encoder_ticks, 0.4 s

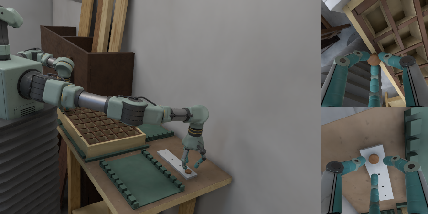R joints 72 82 -78 48 -118 101 8, 329 -760 52, 0 0 -100, -27 96 0, 42, tips 0 -29 147, 25 14 147, -25 14 146. L joints 87 12 -88 119 -131 119 37, 357 4 99, 0 7 -100, 87 -49 -3, 22, tips 0 18 146, 17 -10 146, -17 -10 146. Torso joints 382. Base. Camera -691 -1046 715, 85 38 -37, 44 -89 11
2863,2985,1159,2592,700,3193,2143,42,0,-29,147,25,14,147,-25,14,146,3043,2189,1048,3400,562,3397,2469,22,0,18,146,17,-10,146,-17,-10,146,382,0,0,2048

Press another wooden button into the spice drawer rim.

2863,2985,1159,2592,700,3192,2143,42,0,-29,147,25,15,147,-25,14,147,3037,2187,1043,3396,557,3393,2469,8,0,7,141,1,-1,137,0,-1,138,382,0,0,2048
